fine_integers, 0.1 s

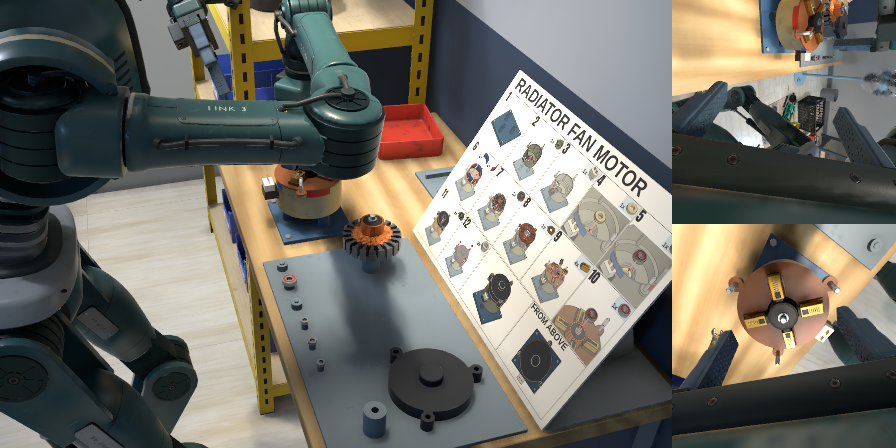R 394 31 139, 0 -1 -100, -71 -70 0, 103. L 289 247 178, 19 -79 -59, -24 -62 75, 110. Base. Camera 139 -965 711, 24 78 -57, 96 -29 1
39425,3109,13900,28916,-12142,13,10272,28942,24663,17827,22165,-1638,3429,11000,0,0,0

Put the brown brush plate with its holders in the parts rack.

39434,3154,13442,28970,-12111,24,10324,28943,24660,17833,22161,-1635,3429,11000,-7,10,0
